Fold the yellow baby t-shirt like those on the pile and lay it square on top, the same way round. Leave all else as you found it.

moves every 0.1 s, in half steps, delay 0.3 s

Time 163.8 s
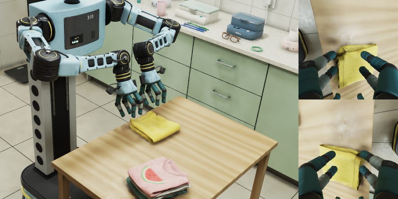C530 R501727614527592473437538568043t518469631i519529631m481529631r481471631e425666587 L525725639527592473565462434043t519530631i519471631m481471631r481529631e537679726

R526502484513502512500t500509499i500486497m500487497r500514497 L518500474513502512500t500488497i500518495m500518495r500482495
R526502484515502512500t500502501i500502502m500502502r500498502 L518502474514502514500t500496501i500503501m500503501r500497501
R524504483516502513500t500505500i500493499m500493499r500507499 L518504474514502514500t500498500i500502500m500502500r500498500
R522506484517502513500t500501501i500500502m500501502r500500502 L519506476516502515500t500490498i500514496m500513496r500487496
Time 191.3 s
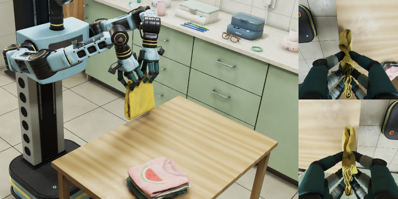C530 R500702625530595505428519567002t518490628i519509628m481509628r481492627e415679615 L514700640498596472574483436000t519507632i519490632m481490629r481507628e506666730

hold
hold
hold
hold
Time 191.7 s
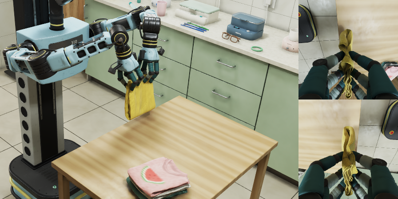C530 R500702625530595505428519567002t518490628i519509628m481509628r481492627e415679615 L514700640498596472574483435000t519507632i519490632m481490629r481507628e506666730

R498496501e501490504 L498496501
R498486501e501480504 L498486501e497486497
R498468501e501464504 L498468501e497468497
R498448501e504452505 L499450503e497454497
R496438501e507446506 L499438503e498448494
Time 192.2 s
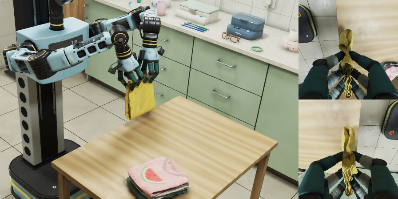C530 R500702625529595506428518567002t518490628i519509628m481509628r481492627e414678615 L514700640498596472574483436000t519507632i519490632m481490629r481507628e506666730

R496436501e507446506 L499438503e498448494
R498442501e506448504 L498442501e498448494
R498446501e505448502 L498446501e499450496
R498450501e503448503 L498448501e501450497
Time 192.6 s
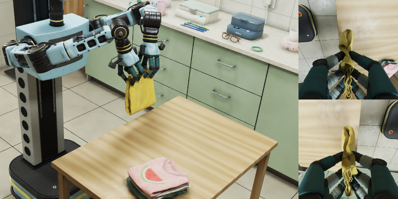C530 R500694625530595505428519567002t518490628i519509628m481509628r481492627e415669615 L514692640498596472574483436000t519507632i519490632m481490629r481507628e505657730

R497458503e502452499 L499456503e504452499
R497472503e501466497 L497472503e504466501
hold
R498496501
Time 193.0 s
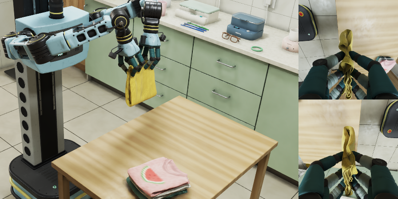C530 R500684625530595505428519567002t518490628i519509628m481509628r481492627e415660615 L514682640498596472574483436000t519507632i519490632m481490629r481507628e505648730

hold
hold
hold
hold
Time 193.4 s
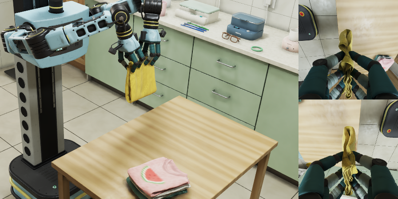C530 R500682625530595505428519567002t518490628i519509628m481509628r481492627e414658615 L514680640498596472574483436000t519507632i519490632m481490629r481507628e506646730

L498498501
hold
hold
B500498501
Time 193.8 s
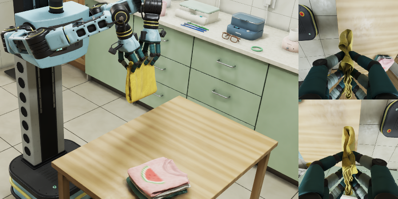C530 R500682625530595505428519567002t518490628i519509628m481509628r481492627e414658615 L514680640498596472574483436000t519507632i519490632m481490629r481507628e506646730

B500493504
B500487509
B500481513
B501474517
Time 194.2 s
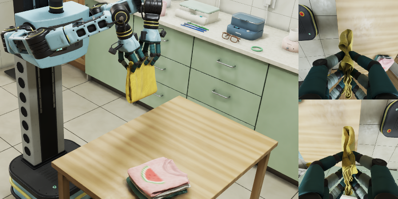C530 R500682625530595505428519567002t518490628i519509628m481509628r481492627e414658614 L514680640498596472575483436000t519507632i519490632m481490629r481507628e505646730

B501468520
B501463524
B501458528
B502453531
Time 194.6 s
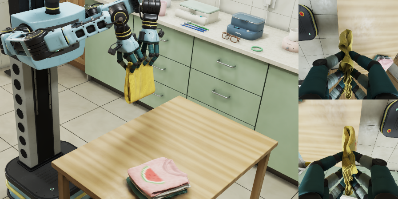C530 R498682623529595506425519564002t518490628i519509628m481509628r481492627e413658607 L512680638499596472577482439000t518507632i519490632m481490629r481507628e498646727

B502448534
B502443537
B502439540
B503436542
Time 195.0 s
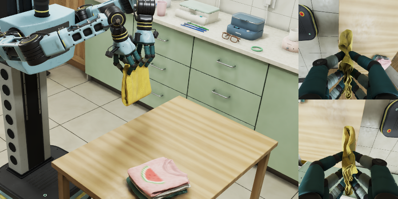C530 R495682617529595509420519557002t518490628i519509628m481509628r481492627e411658594 L507680634502596472582482445000t518507632i519490632m481490629r481507628e486646721

B503433544
B503429546
B503427548
B504425549
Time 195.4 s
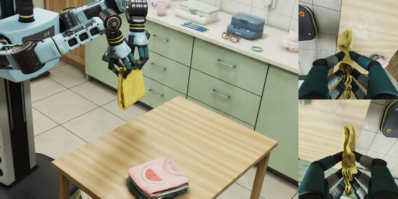C530 R491682609528595512414519548002t518490628i519509628m481509628r481492627e410658576 L501680627505596472588482455000t518507632i519490632m481490629r481507628e470646710

B504424550
B504423551
B504423551
B504423551
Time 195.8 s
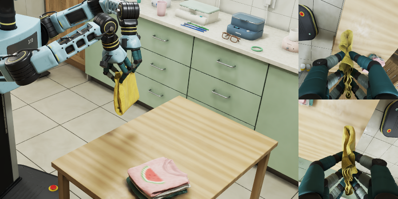C530 R487682598526595516408519536002t519490628i519509628m481509628r481492627e413658554 L495680617509596473593482467000t518507632i519490632m481490629r481507628e453646696

B504423550
B504424549
B504426548
B503429547
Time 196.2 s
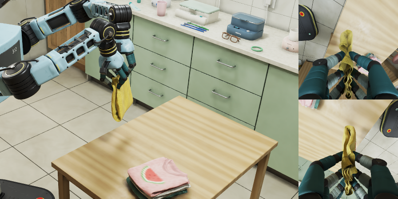C530 R486682587523595520404519522002t519490628i519509628m481509628r481492627e418658533 L491680607512596475597483481000t518507632i519490632m481490629r481507628e437646678

B503431546
B503434544
B503437541
B502441538
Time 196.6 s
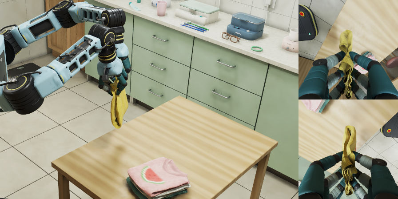C530 R486682576520595523402518509002t519490628i519509628m481509628r481492627e426658513 L488680596516596477598483495000t517507632i519490632m481490629r481507628e425646660

B502445536
B502450533
B502455530
B501460526
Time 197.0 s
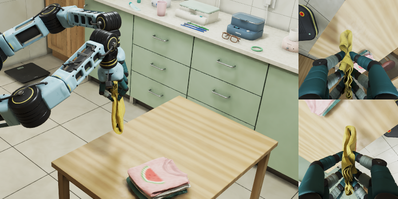C530 R487682566517595525402518497002t519490628i519509628m481509628r481492627e434658498 L487680587518596479598483506000t517507632i519490632m481490629r481507628e417646644

B501466523
B500472519
B500477515
B500483511
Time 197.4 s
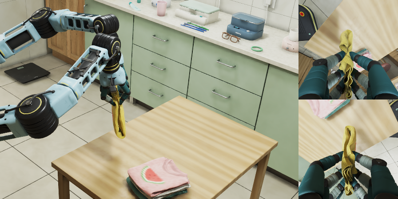C530 R488682559515595526402518488002t519490628i519509628m481509628r481492627e441658488 L486680580520596481597483515000t517507632i519490632m481490629r481507628e412646632

B500489507
hold
hold
hold
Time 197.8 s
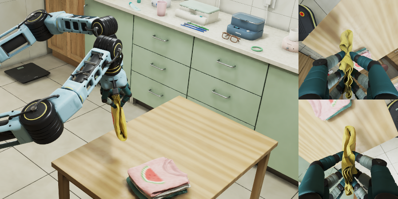C530 R489682557514595527403519485002t519490628i519509628m481509628r481492627e444658484 L486680577521596481597483518000t517507632i519490632m481490629r481507628e411646627

hold
hold
hold
hold
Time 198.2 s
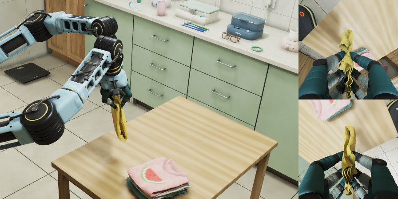C530 R489682557514595527403519485002t519490628i519509628m481509628r481492627e444658484 L486680578521596481597483518000t517507632i519490632m481490629r481507628e410646627

hold
hold
hold
hold
hold
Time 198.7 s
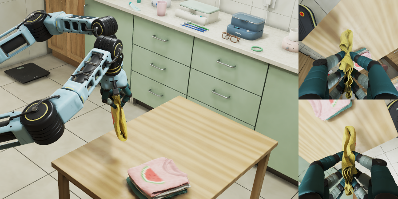C530 R489682557514595527403519485002t519490628i519509628m481509628r481492627e444658484 L486680578521596481597483518000t517507632i519490632m481490629r481507628e410646627

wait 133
B501496503
B503488508
B507479515
B510469521
B513460527
B516452532
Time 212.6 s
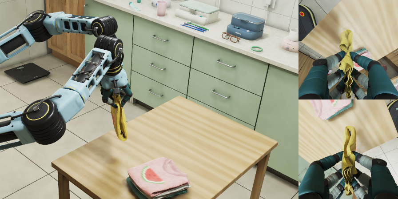C530 R490682557514595527403519483002t519490628i519509628m481509628r481492627e447658482 L487680577521596481596483520000t517507632i519490632m481490629r481507628e411646624

B519446537
B521441541
B522437544
B524433546
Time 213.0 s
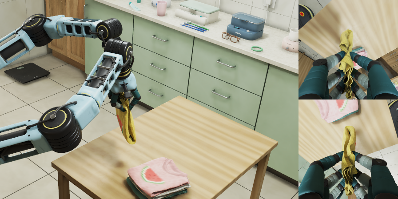C530 R498682551511595528405519475002t519490628i519509628m481509628r481492627e462658473 L493680572523596483594483529000t517507632i519490632m481490629r481507628e413646612

B524431548
B525431548
B524433546
B523436544
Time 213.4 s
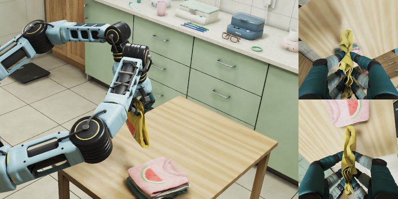C530 R510682546507595529409519462002t519490628i519509628m481509628r481492627e484658464 L503680566525596487590483541000t517507632i519491632m481490629r481507628e418646595

B521440542
B519445538
B516452533
B513460528
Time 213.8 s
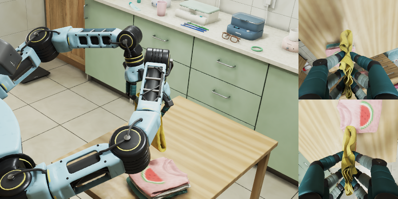C530 R523682543503595530415518451002t519490628i519509628m481509628r481492627e507658458 L513680561526596490584483552000t516507632i519491632m481490629r481507628e425646579

B511468522
B508477516
B504487509
hold
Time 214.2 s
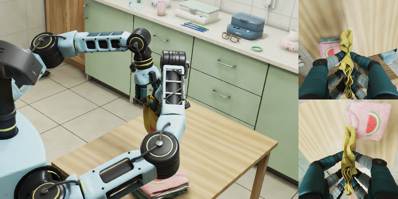C530 R531682541501595530419518444002t519490628i519509628m481509628r481492627e523658456 L520680558527596492579483559000t516507632i519491632m481490629r481507628e430646570

hold
hold
hold
hold
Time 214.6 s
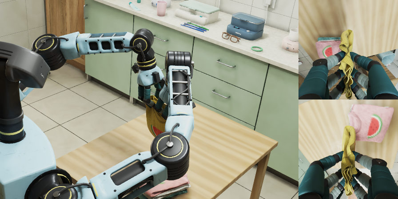C530 R532682541501595530420519443002t519490628i519509628m481509628r481492627e526658455 L521680558527596493578483560000t516507632i519491632m481490629r481507628e431646568

hold
hold
hold
hold
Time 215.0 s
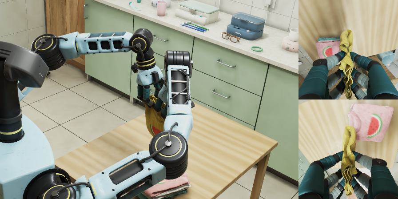C530 R533682541500595530420518443002t519490628i519509628m481509628r481492627e526658455 L521680558527596492578483560000t516507632i519491632m481490629r481507628e431646568

hold
hold
hold
hold
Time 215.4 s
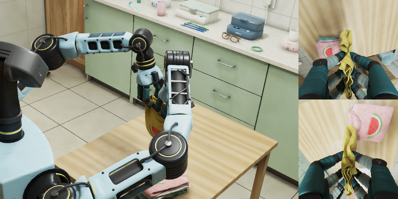C530 R532682541501595530420519443002t519490628i519509628m481509628r481492627e526658455 L521680558527596492578483560000t516507632i519491632m481490629r481507628e431646568

hold
B505495500
B514485499
B525474497
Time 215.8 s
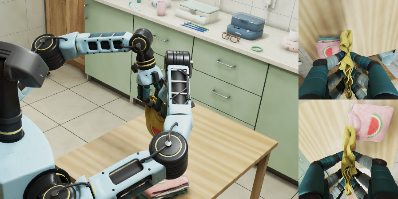C530 R532682541501595530420519443002t519490628i519509628m481509628r481492627e526658455 L521680558527596492578483560000t516507632i519491632m481490629r481507628e431646568

B534465496
B539460496
B539459496
B533465497
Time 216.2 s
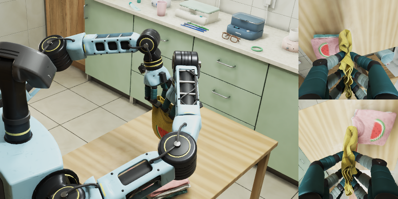C530 R545682539501595530420519443002t519490628i519509628m481509628r481492627e538658453 L533680556527596492579483559000t516507632i519491632m481490629r481507628e445646566

B524474498
B513487499
hold
hold
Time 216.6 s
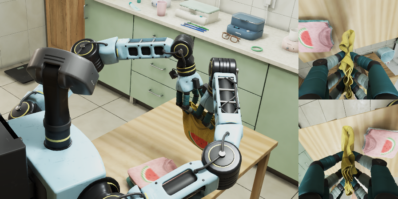C530 R567683534501595530419518444002t519490628i519509628m481509628r481492627e558658448 L556681551526596492579483559000t516507632i519491632m481490629r481507628e465646563

hold
hold
hold
hold
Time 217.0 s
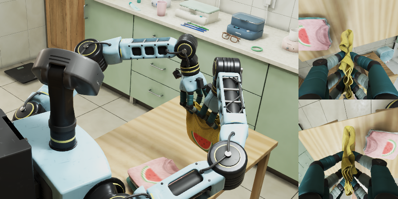C530 R566682534501595530419519444002t519490628i519509628m481509628r481492627e559658448 L555680552527596492579482559000t516507632i519491632m481490629r481507628e466646563

hold
hold
hold
hold
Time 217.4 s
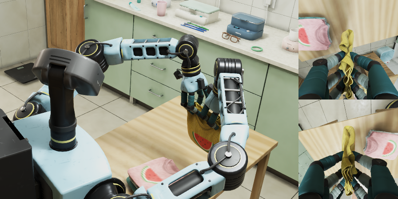C530 R567682534501595530419518444002t519490628i519509628m481509628r481492627e559658448 L556680551527596492579483559000t516507632i519491632m481490629r481507628e466646562

hold
hold
hold
hold
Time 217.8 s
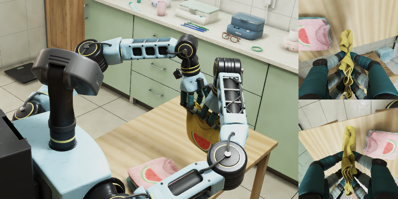C530 R567682534501595530419519444002t519490628i519509628m481509628r481492627e559658448 L556680551527596492579483559000t516507632i519491632m481490629r481507628e466646562

hold
hold
hold
R492500495499500503500 L492498496498498501500
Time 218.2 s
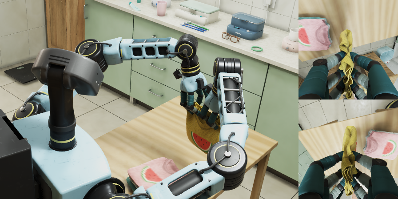C530 R567682534501595530419519444002t519490628i519509628m481509628r481492627e559658448 L556680551527596492579483559000t516507632i519491632m481490629r481507628e466646562

R486502490495498504500 L485498493497498503500
R476502487494498507500 L477498489496498506500
R470502483493498509500 L471498485495500508500
R463502481493500511500 L464500483493500509500
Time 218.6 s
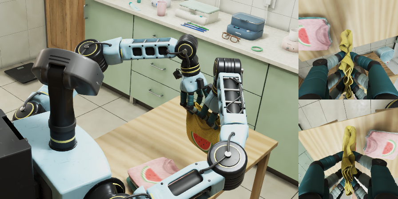C530 R567682534500596529419517444002t519490628i519509628m481509628r481492627e559658448 L555680551526596491579484559000t516507632i519491632m481490629r481507628e466646563

R461500480491502512500 L459502481491500512500
R456502480490502514500 L456504480490500514500
R454506479488500515500 L455506480488500515500
R451508477487500517500 L454506479487502517500
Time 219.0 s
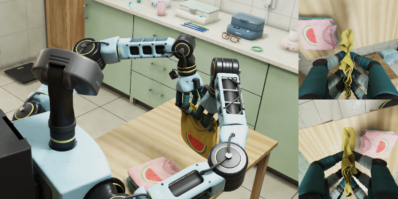C530 R561683531495597526418510443002t519490627i519509628m481509628r481493627e560659448 L550681549522597488580490560000t516507632i519491632m481490629r481507628e463645564

R451508475487500517500 L453508477487502517500
R448506474487500517500m500465474 L451506475488502519500
R448504474487500517500i500465474e501504502 L448508474486500520500
R450506474486500520500 L446508475486500520500
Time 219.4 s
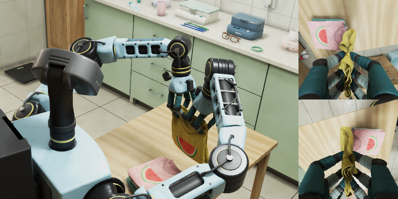C530 R552684527485597518417498444002t519491627i519509628m481509628r481493627e560660448 L541682545512597481580502559000t516507631i519490632m481490629r481507628e461646566

R452508475484500521500 L448510474486500520500
R452510475484500521500 L450512474486502520500
R451514477486500520500 L450514474486502520500
R451514477486500520500 L452516473484502521500
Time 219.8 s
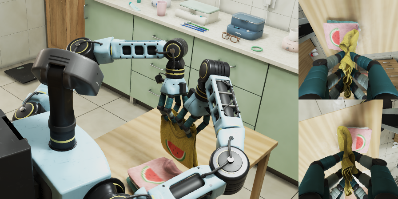C530 R544685523476596512418486445002t519491627i519509629m481510628r481493627e560661448 L533683541502597474580514559000t516506631i519490632m481490629r481507627e458647569

R455516476486500520500 L452516473484500521500
R458516477486500520500 L457516475486500520500
R462518478488502519500 L461514480488500519500
R463518480488500519500e505520496 L465516481488502519500
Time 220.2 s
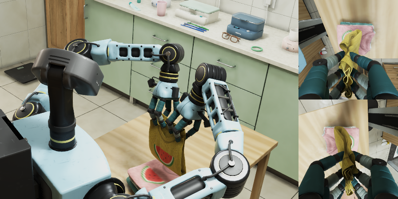C530 R536687519465594504420472447002t519491627i519509629m481510629r481493627e561665448 L525686537491594466578528556000t516506631i519490632m481490629r481507627e456650571

R466518478489500517500 L469516484487502517500
R469518479489500517500t500521488 L471516485489500517500
R472518481490500514500i500464473 L472514487490500514500
R475516484490500514500 L474514488492500514500
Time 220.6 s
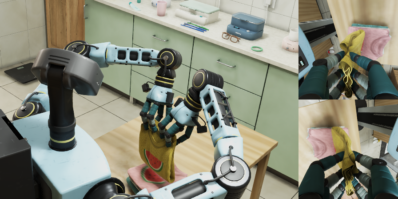C530 R529691516455589498423460450002t519491627i519510629m481510629r481493627e562668447 L519689533481589459575540553000t516506631i519490632m481490629r481507627e455652573

R481512488491500512500 L478512487491500512500
R483510489493500509500 L481510490493500511500
R486508492495500508500 L485508493495500508500
hold
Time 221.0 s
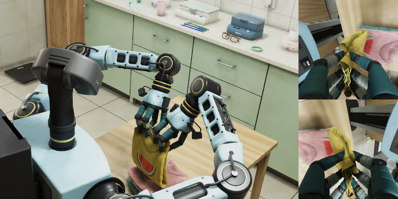C530 R525693513448585493427452452002t519491627i519510629m481510629r481493627e563672447 L515692531474585455571548551000t516506631i519490632m481490629r481506627e454654574

L494502496
R499500496
hold
hold
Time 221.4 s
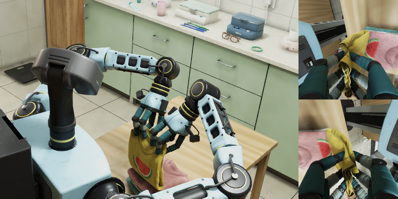C530 R523694512445583491429448453002t519492627i519510629m481510629r481493627e563673447 L513693530471583453569552550000t516506631i519490632m481490629r481506627e454655574

hold
R494498496 L492498496e497494499
R490498491 L488498491
R485498488501500497500 L483498489
R483498487 L483498487
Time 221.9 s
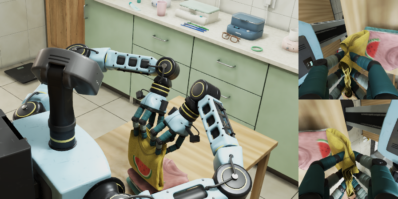C530 R523694512445583491429448453002t519492627i519510629m481510629r481493627e563673447 L513693530471583453569552550000t516506631i519490632m481490629r481506627e454655574

R483498487 L482498485502500499500
R483498487502500499500 L484498485
R483500487502500499500 L484498485501500497500
R483498487501500497500 L484500487
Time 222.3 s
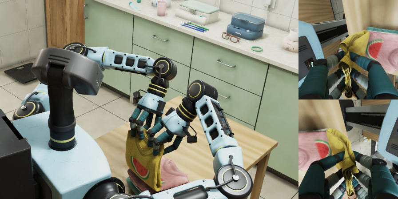C530 R521694510446584491428449453002t519492627i519510629m481510629r481493627e563673446 L510693529471583453569552550000t516506631i519490632m481490629r481506627e452654575

R485498488 L485500488501500497500
R488498490501500497500e502492493 L488500490
R491500493 L491500493
R495502493r500532476 L494502496
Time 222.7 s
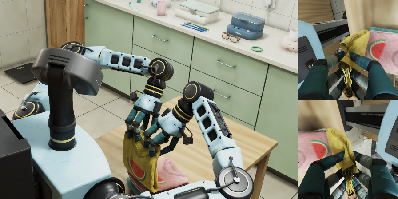C530 R518694508447585492427450453002t519492627i519510629m481510629r481493627e564673444 L507693526473584454570550550000t516506631i519490632m481490629r481506627e450654576

R501504497 L500506500
R508508504 L506510504
R514514508 L512512509
R517516511 L517514511
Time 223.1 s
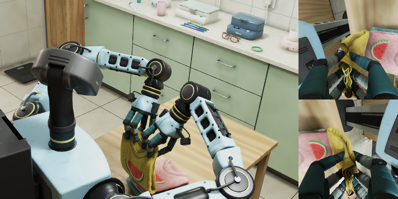C530 R517694508448585493427451453002t519492627i519510629m481510629r481493627e564673443 L506693526473585454570550550000t516506631i519490632m481490629r481506627e449654576

R519518510 L519516512
R519518512499500503500 L521516511
R523516515497500503500 L524516513497500503500
R525514516496500506500 L527516516496500506500
